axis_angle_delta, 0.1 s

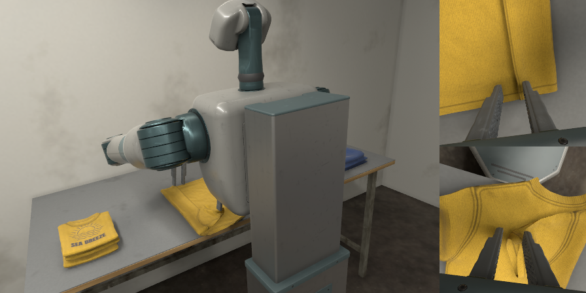R 342 -41 38, 0 15 -99, -13 98 15, 32. L 651 28 37, 0 14 -99, 0 99 14, 33. Base. Camera -587 432 665, 84 -43 -34, -48 -87 -8

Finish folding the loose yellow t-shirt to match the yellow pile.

right position: 0.0 -0.9 3.2; rotation: -1.00 0.01 0.01 5.3; gripper: 3.5
left position: 0.0 -0.6 3.2; rotation: -1.00 0.01 0.00 5.3; gripper: 3.6
base: 0.0 0.0 0.0
